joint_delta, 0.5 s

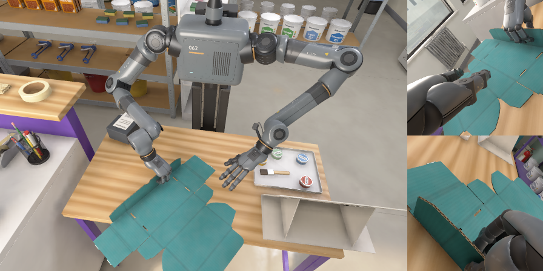R joints 12 46 -36 115 53 -69 -23, 457 -157 847, -7 -17 -98, 38 91 -18, 0, tips 17 40 122, 24 56 124, 6 53 123, -13 50 120. L joints 58 90 -95 132 30 -18 47, 463 178 943, 6 -6 -100, -70 71 -8, 47, tips 71 -87 86, 34 -146 92, 6 -155 100, -22 -148 93. Torso joints 732. Base. Camera 1028 69 1752, -68 -6 -73, -12 99 3

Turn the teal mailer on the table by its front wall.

R561532511420652472273500t502524489i499483492m500494496r500499499 L500500500500500500500501i500500500m500498497r500500500 B500500500
